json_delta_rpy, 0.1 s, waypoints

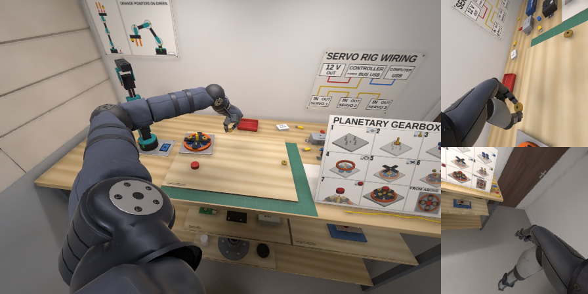R 388 -434 268, 0 0 -100, 100 0 0, 96, tips 15 -12 123, 21 106 124, 4 106 125, -13 107 122, -28 104 102. L 538 551 110, 2 26 -96, -100 7 0, 9, tips 15 -29 124, 15 -61 125, 6 -45 62, -10 -42 56, -22 -42 51. Base. Head 52 40. Camera 103 67 546, 47 60 -64, 79 -62 0

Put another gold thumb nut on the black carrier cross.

{"right": {"position": {"x": -0.1, "y": 0.2, "z": 0.5}}, "left": {"position": {"x": -61.8, "y": 99.4, "z": 0.0}, "rotation": {"roll": 0.0, "pitch": 0.1, "yaw": 0.6}, "grip": 0.00, "thumb": {"thumb_x": 1.3, "thumb_y": -11.5, "thumb_z": -3.0}, "index": {"index_x": 1.1, "index_y": 10.1, "index_z": -3.2}, "middle": {"middle_x": 0.0, "middle_y": 0.0, "middle_z": -0.1}, "ring": {"ring_x": 0.5, "ring_y": 1.2, "ring_z": 0.9}, "little": {"little_x": 0.4, "little_y": -0.1, "little_z": 0.1}}, "base": {"forward": -0.1, "left": 0.0, "turn_left": 0.0}}
